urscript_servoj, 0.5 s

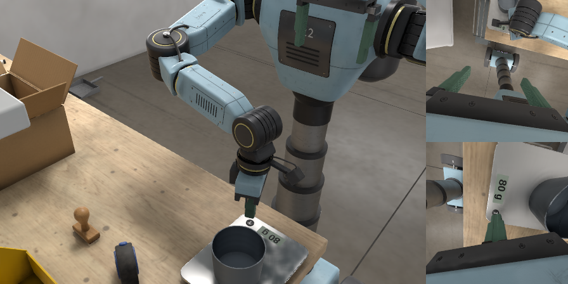R joints 80 -1 -96 82 -100 83 -30, 397 85 58, 0 0 -100, 91 41 0, 0. L joints 107 34 -59 123 127 -114 100, 260 133 392, 0 0 -100, 0 -100 0, 110. Torso joints 369. Camera 895 417 651, -61 -54 -57, -66 75 0
servoj([1.3921, -0.0127, -1.6744, 1.4328, -1.7393, 1.4476, -0.5256]) # right
rq_move(255) # right
servoj([1.8716, 0.5966, -1.0345, 2.1388, 2.2090, -1.9825, 1.7499]) # left
rq_move(0) # left
set_torso([0.369])

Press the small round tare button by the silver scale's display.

servoj([1.3750, -0.0127, -1.6883, 1.4335, -1.7549, 1.4323, -0.5210]) # right
